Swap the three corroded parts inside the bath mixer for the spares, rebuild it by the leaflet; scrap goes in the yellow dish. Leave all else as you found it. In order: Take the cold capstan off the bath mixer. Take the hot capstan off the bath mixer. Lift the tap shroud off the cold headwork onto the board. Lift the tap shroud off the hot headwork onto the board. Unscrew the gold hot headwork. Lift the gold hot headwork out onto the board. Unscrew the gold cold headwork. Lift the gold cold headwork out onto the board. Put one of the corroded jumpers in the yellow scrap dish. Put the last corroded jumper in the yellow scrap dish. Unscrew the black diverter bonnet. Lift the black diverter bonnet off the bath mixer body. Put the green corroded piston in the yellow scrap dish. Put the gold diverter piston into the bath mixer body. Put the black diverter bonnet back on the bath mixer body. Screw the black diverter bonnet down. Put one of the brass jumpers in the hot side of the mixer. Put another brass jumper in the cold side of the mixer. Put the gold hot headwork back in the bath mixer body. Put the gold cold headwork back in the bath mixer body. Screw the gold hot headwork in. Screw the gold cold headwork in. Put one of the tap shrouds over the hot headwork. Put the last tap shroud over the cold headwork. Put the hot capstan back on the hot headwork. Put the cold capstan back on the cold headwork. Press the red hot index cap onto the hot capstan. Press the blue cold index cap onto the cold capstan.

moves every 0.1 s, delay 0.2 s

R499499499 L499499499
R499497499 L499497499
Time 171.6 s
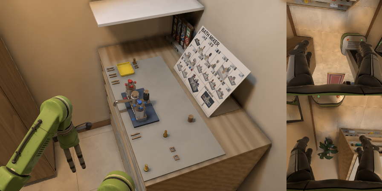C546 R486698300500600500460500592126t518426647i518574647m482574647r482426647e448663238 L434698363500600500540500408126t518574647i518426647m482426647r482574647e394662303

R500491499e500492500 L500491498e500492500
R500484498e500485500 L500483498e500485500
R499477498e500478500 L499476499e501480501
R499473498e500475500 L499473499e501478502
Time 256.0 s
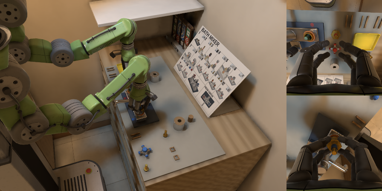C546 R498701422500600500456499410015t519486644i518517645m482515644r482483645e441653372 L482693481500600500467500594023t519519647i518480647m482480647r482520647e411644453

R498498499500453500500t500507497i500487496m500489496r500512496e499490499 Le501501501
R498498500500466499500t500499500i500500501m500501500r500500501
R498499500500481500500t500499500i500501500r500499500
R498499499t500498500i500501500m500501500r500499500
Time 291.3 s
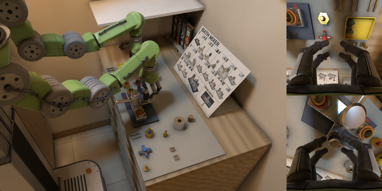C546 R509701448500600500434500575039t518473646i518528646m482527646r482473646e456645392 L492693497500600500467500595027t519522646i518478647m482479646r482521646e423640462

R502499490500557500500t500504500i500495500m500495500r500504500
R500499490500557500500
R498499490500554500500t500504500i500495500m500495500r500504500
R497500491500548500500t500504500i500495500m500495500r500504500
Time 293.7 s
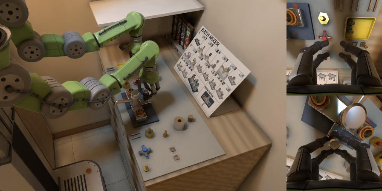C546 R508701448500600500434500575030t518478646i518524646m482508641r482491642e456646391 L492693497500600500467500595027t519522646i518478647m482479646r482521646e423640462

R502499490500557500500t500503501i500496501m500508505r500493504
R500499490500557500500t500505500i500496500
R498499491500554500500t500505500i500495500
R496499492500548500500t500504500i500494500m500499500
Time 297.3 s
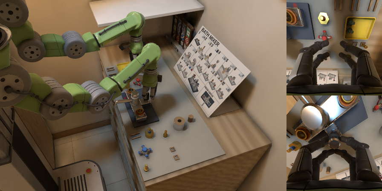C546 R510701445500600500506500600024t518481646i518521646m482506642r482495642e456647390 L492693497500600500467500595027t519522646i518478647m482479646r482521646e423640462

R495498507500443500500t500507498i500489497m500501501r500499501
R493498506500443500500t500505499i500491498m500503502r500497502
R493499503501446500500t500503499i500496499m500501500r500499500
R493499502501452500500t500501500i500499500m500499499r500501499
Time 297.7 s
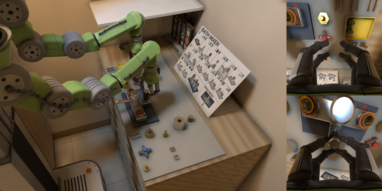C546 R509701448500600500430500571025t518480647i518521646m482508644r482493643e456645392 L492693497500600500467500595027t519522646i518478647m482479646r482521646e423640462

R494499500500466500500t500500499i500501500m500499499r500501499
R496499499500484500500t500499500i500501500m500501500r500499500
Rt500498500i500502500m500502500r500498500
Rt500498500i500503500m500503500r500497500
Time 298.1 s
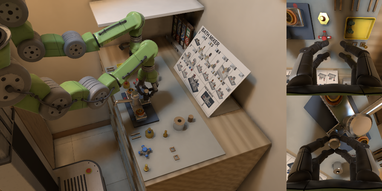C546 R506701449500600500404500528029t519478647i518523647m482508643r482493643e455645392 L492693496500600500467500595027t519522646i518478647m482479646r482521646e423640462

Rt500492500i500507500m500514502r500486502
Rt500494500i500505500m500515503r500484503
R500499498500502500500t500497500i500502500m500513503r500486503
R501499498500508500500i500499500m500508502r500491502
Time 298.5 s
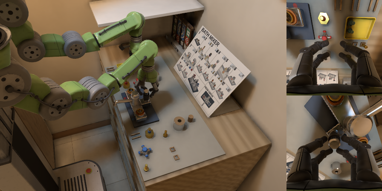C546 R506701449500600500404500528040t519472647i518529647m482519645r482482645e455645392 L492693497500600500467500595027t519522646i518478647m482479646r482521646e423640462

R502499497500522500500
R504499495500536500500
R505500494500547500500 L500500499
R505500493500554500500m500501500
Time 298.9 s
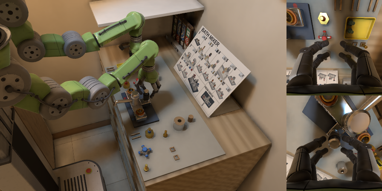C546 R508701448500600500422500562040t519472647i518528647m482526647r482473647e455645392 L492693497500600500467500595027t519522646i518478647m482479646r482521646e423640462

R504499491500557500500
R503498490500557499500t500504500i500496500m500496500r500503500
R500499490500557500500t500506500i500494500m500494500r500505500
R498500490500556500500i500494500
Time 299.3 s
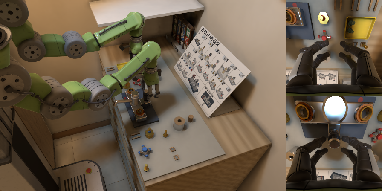C546 R510701446500600500483500599038t519473647i518527647m482526647r482474647e456646390 L492693497500600500467500595027t519522646i518478647m482479646r482521646e423640462

R497500491500550500500t500506500i500494500m500495500r500505500
R496500493500540500500t500502499i500497499m500497499r500502499
R498499496500521500500t500514495i500479492m500480492r500519493
R500499499500500500500t500524489i500466482m500467483r500532484
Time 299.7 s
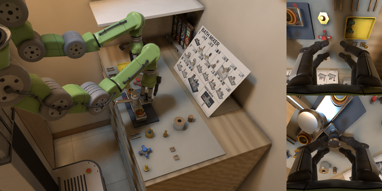C546 R509701442500600500553500585027t518479647i518522647m482520647r482479646e455649388 L492693497500600500467500595027t519522646i518478647m482479646r482521646e423640462

R501498502500479500500t500526488i500464481m500469483r500531484
R501498504500464500500t500524489i500466483m500483491r500518491
R501498506500452500500t500520492i500471487m500488495r500512495
R500498507501446500500t500518493i500475490m500491497r500509497
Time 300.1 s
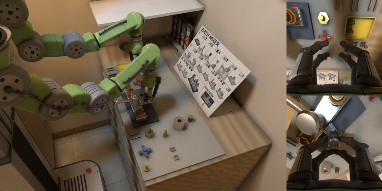C546 R510701444500600500523500597023t519480646i518520646m482504640r482494641e455648389 L492693497500600500467500595027t519522646i518478647m482479646r482521646e423640462

R498498507501444500500t500515495i500478492m500494498r500506498
R496498507500443500500t500513496i500481494m500497499r500504499
R494498506500442500500t500511497i500484495m500499500r500501500
R493498504500444500500t500508497i500487496m500503501r500498501
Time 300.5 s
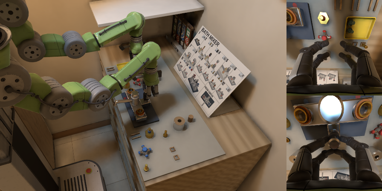C546 R509701447500600500453500588024t519480646i518521647m482505642r482493642e456645391 L492693497500600500467500595027t519522646i518478647m482479646r482521646e423640462

R493498502500450500500t500506498i500490497m500505502r500495502
R494499501500460500500t500504499i500493498m500504501r500497501
R496499499500479500500t500501500i500498500m500499500r500501500
R499498497500499500500t500499500i500501500m500497499r500502499
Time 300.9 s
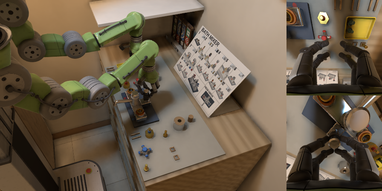C546 R507701449500600500406500535025t519480647i518521647m482509643r482489644e455645392 L492693497500600500467500595027t519522646i518478647m482479646r482521646e423640462

R502499496500520500500m500498499r500501499
R505499495500536500500t500499499i500502499m500501499r500499499
R506499494500548500500t500498500i500502500m500503500r500497500
R505499493500555500500t500494500i500505500m500510502r500490502
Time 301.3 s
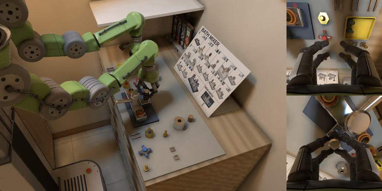C546 R508701448500600500416500555030t519478647i518524647m482507642r482491643e455645392 L492693497500600500467500595027t519522646i518478647m482479646r482521646e423640462

R503499492500557500500i500506500m500515503r500486503
R502499491500557500500t500505500i500495500m500508504r500494504
R500499490500557500500t500506499i500494499
R498500490500555500500t500506500r500502501
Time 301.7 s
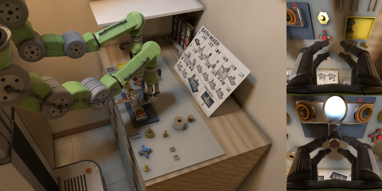C546 R510700445500600500494500600033t519477647i518526647m482520646r482480646e456646390 L492693497500600500467500595027t519522646i518478647m482479646r482521646e423640462

R497499491500550500500t500502499
R497499493500541500500t500508498i500489497m500490496r500510496
R498499496t500515494i500478492m500480491r500521491
R499499499500500500500t500520492i500473488m500475488r500525488
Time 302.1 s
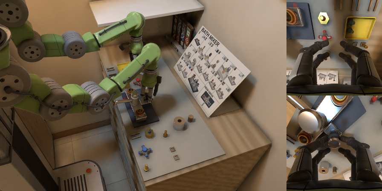C546 R509701442500600500553500585027t519479647i518522646m482517646r482483646e455649388 L492693497500600500467500595027t519522646i518478647m482479646r482521646e423640462

R500499502500480500500t500513496i500483494m500492497r500508497
R501499505500464500500t500506498i500492497m500504502r500495502
R500498507500452500500i500493498m500505502
R499499507500445500500
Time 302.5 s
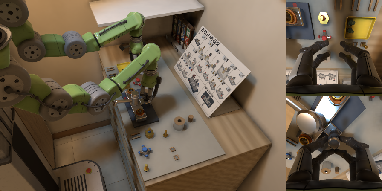C546 R510701443500600500532500595025t519479647i518521646m482507642r482493642e456648389 L492693497500600500467500595027t519522646i518478647m482479646r482521646e423640462

R497499507501443500500i500491498m500501501r500499501
R496499507501443500500t500508497i500488496m500498499r500502499
R494499506500443500500t500510497i500485495m500494498r500506498
R493499504500444500500t500511496i500484494m500494497r500507497
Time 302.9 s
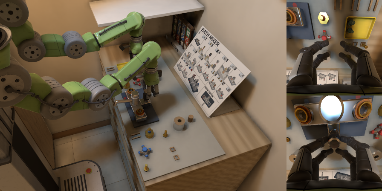C546 R509701448500600500444500583026t519480646i518522646m482509643r482491643e456645391 L492693497500600500467500595027t519522646i518478647m482479646r482521646e423640462

R492499502500450500500t500512496i500483494m500494498r500506498
R493499500500460500500t500508497i500488496m500497499r500503499
R496499499500479500500t500502499i500497499m500499500r500501500
R499499497500500500500t500499500i500501500m500501500r500499500
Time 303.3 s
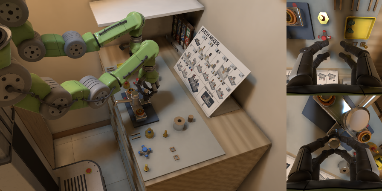C546 R507701449500600500406500535025t519480646i518521646m482507642r482494642e455644392 L492693497500600500467500595027t519522646i518478647m482479646r482521646e423640462

R502499496500521500500t500499500i500501500m500502500r500498500
R504499495500536500500t500498500i500502500m500503500r500497500
R505499494500548500500t500498500i500502500m500503500r500497500
R506499493500554499500t500494500i500506500m500510502r500490502
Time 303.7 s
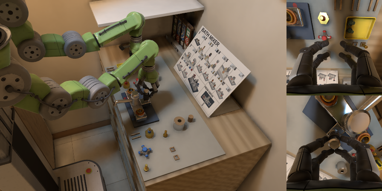C546 R508701449500600500416500555030t519478646i518523646m482509642r482492643e455644392 L492693497500600500467500595027t519522646i518478647m482479646r482521646e423640462

R504499491500557499500t500496500m500514503r500486503
R502499490500557500500t500504500i500497500m500507503r500493503
R500499490500557500500t500505500i500496500m500502502r500498502
R499499490500556500500t500505500
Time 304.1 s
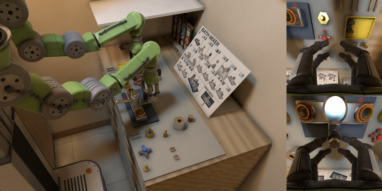C546 R510701446500600500483500599037t519474646i518528646m482520645r482480645e456646390 L492693497500600500467500595027t519522646i518478647m482479646r482521646e423640462

R497500491500550500500t500504500i500496500m500499501
R497499493500540500500t500499500i500496500
R498499496500521500500t500499500i500496500
R499499499500501500500t500507498i500493498m500493498r500506498 L499499499
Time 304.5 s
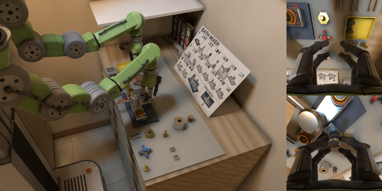C546 R509700442500600500553500585028t518478647i518523646m482519647r482482646e455649388 L492693497500600500467500595027t519522646i518478647m482479646r482521646e423640462

R500499502500480500500t500517494i500480492m500479491r500520492
R501499504500464500500t500525490i500469485m500469484r500530485
R501498506501452500500t500522490i500470486m500477487r500523488
R500498508501445500500t500517493i500476490m500489495r500511495
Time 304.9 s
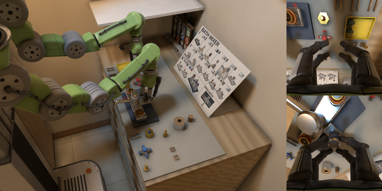C546 R510701443500600499532501595024t519481646i518521646m482505641r482494642e455648389 L492693497500600500467500595027t519522646i518478647m482479646r482521646e423640462

R498498508500443500500t500513495i500482493m500495498r500506498
R496498507500442500500t500509497i500486496m500498500r500502500
R494498506501443500500t500507498i500489497m500501501r500499501
R493498505501444500500t500505498i500493498
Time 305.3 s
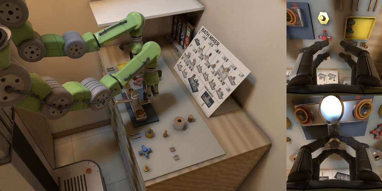C546 R509701447500600500453500588025t519481646i518521646m482506642r482494642e456645391 L492693497500600500467500595027t519522646i518478647m482479646r482521646e423640462

R493498503500450500500t500502499i500498499
R493499501500460500500t500500499i500500499m500499499r500501499
R496499499500477500500t500499500i500501500m500500499r500500499
R498499498500492500500t500499500i500501500m500501500r500499500
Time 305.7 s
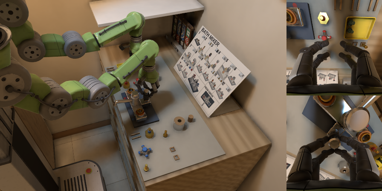C546 R507700449500600500406500534027t519479646i518523646m482507643r482493643e455644392 L492693497500600500467500595027t519522646i518478647m482479646r482521646e423640462

Rt500498500i500502500m500502500r500497500
Rt500494500i500506500m500510501r500490501
Rt500494500i500507500m500516503r500485503
Rt500497500i500504500m500515503r500486503
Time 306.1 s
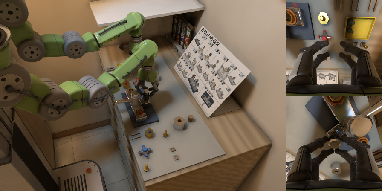C546 R507700449500600500404500528033t519476646i518526646m482510643r482489643e455644392 L492693497500600500467500595027t519522646i518478647m482479646r482521646e423640462

Ri500500501m500511502r500490502
R499499498500502500500i500498500m500506501r500494501
R500499498500506500500
R502499497500518500500m500502501r500498501
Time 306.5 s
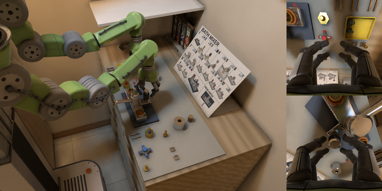C546 R507700449500600500404500529040t519473646i518529647m482525646r482475646e455644392 L492693497500600500467500595027t519522646i518478647m482479646r482521646e423640462

R504499496500533500500i500499500
R505499495500546500500
R505499493500553500500
R504499491500556499500
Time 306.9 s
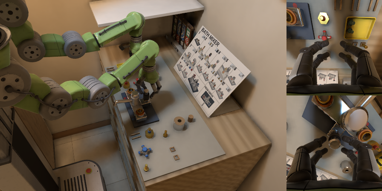C546 R508700448500600500426500567039t519473646i518528647m482527647r482473647e456644392 L492693497500600500467500595027t519522646i518478647m482479646r482521646e423640462

R502499490500557499500t500502500i500498500m500498500r500502500
R500499490500557500500t500505500i500495500m500495500r500505500
R499499490500557500500m500495500r500505500
R498499491500552500500t500505500i500495500m500495500r500505500
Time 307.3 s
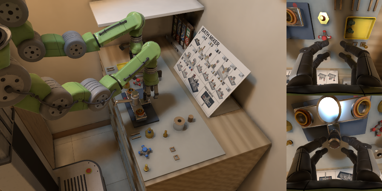C546 R510700445500600500500500600035t519475646i518526647m482526647r482475647e456647390 L492693497500600500467500595027t519522646i518478647m482479646r482521646e423640462

R496499493500543500500t500504500i500495500m500495500r500505500
R497499496500525500500t500512496i500482494m500482494r500518494
R499499498500504500500t500525488i500465482m500466482r500535482
R501499501500483500500t500530484i500458475m500463476r500537476
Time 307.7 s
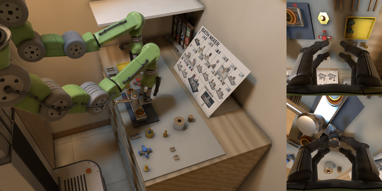C546 R509700442500600500557500582026t519479647i518521647m482517646r482483646e455649388 L492693497500600500467500595027t519522646i518478647m482479646r482521646e423640462

R502498504501467500500t500524488i500465481m500481489r500519488
R501497506501454500500t500519492i500471487m500488495r500512494
R500497507501446500500t500517493i500474489m500491496r500509496
R498498507500444500500t500515494i500476490m500492497r500507497
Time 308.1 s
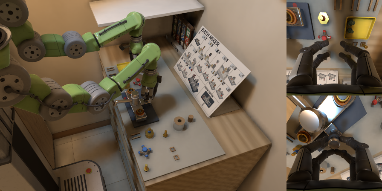C546 R510701444500600500518500598023t519481646i518520646m482506641r482495640e456647389 L492693497500600500467500595027t519522646i518478647m482479646r482521646e423640462

R497498507500443500500t499514495i500478492m500494498r500505498
R495498506500443500500t499513495i500480492m500496498r500504498
R493498505500443500500t500512496i500481493m500497499r500503499
R493498503500448500500t500511496i500483494m500498499r500502499
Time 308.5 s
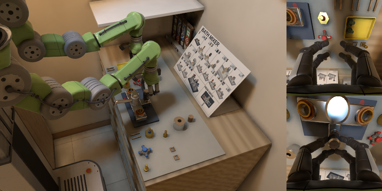C546 R509700448500600500439500579024t518480646i518521646m482506641r482494641e456645391 L492693497500600500467500595027t519522646i518478647m482479646r482521646e423640462

R494498501501457500500t500508497i500487495m500499499r500501499
R496498499501475500500t500503499i500495499m500499500r500501500
R499498498500495500500t500499500i500499500m500499500r500500499
R502499497500516500500t500499500i500501500m500501500r500499500
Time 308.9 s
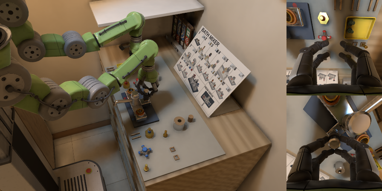C546 R507700449500600501405500530026t518480646i518521646m482507642r482493642e454644392 L492693497500600500467500595027t519522646i518478647m482479646r482521646e423640462

R504499496500533500500t500498500m500502500r500498500
R505499494500546500500t500498500i500501499m500503500r500498500
R505499493500554500500t500495500i500504499m500507501r500493501
R504499492500557500500t500495500i500506500m500514503r500486503
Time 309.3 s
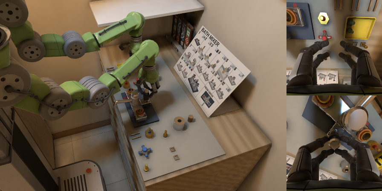C546 R508700448500600500425500567030t518477646i518524647m482509642r482492642e455645391 L492693497500600500467500595027t519522646i518478647m482479646r482521646e423640462

R502500490500557500500t500502500i500499500m500508504r500491504
R500499490500557500500i500496501m500504504r500495504
R498499490500556500500m500500502
R498499491500552500500t500504500i500495500r500501501
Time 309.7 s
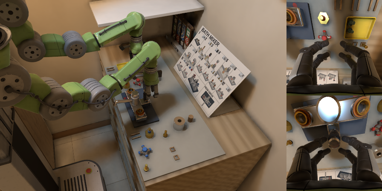C546 R510700445500600500500500600032t518477646i518525647m482519646r482481646e456647390 L492693497500600500467500595027t519522646i518478647m482479646r482521646e423640462

R497500492500544500500t500502500i500496499m500497499r500503499
R497499495500525500500t500510496i500484494m500484494r500515494
R498499498500504500500t500520492i500472488m500472487r500527487
R501499502500483500500t500522490i500468484m500472485r500528485
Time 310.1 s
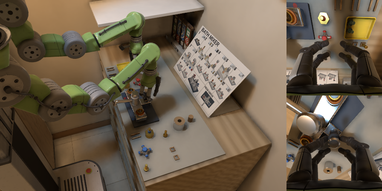C546 R509700442500600500557500582027t518479646i518522646m482515645r482485645e455649388 L492693497500600500467500595027t519522646i518478647m482479646r482521646e423640462

R501498504500467500500t500519492i500471487m500484492r500516492
R501498506500454500500t500519493i500474489m500487494r500514494
R500498507501446500500t500516494i500476491m500489496r500511496
R498498507501443500500t500515495i500479492m500491496r500509496
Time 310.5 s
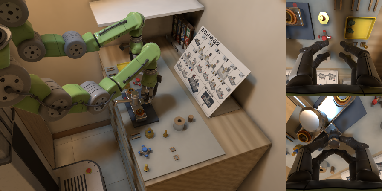C546 R510700445500600499508500600024t518480646i518520646m482505642r482494642e455647389 L492693497500600500467500595027t519522646i518478647m482479646r482521646e423640462

R496498507500443500500t500513495i500481493m500493497r500506497
R494498506500443500500t500510497i500484495m500496499r500504499
R493498505500443500500t500509498i500487496m500499500r500501500
R493499503500449500500t500508498i500488496m500501500r500500501
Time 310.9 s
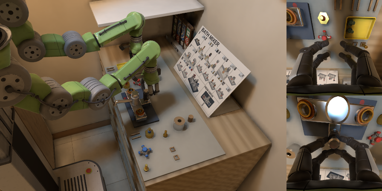C546 R509700448500600500439500579025t518480646i518521646m482506643r482494643e456645391 L492693497500600500467500595027t519522646i518478647m482479646r482521646e423640462

R493499501500457500500t500506498i500491497m500501500r500499500
R496499499500475500500t500502499i500497499m500499500r500500499
R499499498500495500500t500500499i500501500m500499500
R502499496500516500500t500499500m500501500r500499500
